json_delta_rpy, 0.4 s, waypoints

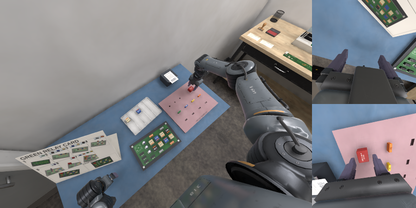R 455 -620 929, 0 1 -100, -100 -3 0, 50. L 276 250 960, 0 0 -100, 17 -99 0, 94. Base. Camera 209 -38 1737, 34 -27 -90, -61 -79 0

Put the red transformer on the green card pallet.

{"right": {"position": {"x": 4.1, "y": -1.7, "z": -33.2}, "rotation": {"roll": -0.2, "pitch": -0.1, "yaw": -0.5}}, "left": {"position": {"x": 0.0, "y": 0.5, "z": -0.2}}, "base": {"forward": -0.2, "left": 0.1, "turn_left": 0.0}}
